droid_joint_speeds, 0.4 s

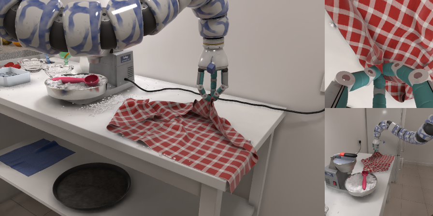R joints 6 10 31 21 58 -37 -92, 673 -547 114, 10 -5 -99, 15 99 -4, 0, tips 0 -5 146, 11 7 146, -4 3 147. Torso joints 712. Camera -137 -893 406, 78 51 -36, 56 -83 3

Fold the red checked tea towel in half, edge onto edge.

[-0.16, 0.08, -0.05, -0.13, -0.42, 0.12, -0.23, 0.68, 0.000, 0.000, 0.000, 0.000, 0.000, 0.000, 0.000, 0.000, 0.000, -0.003]
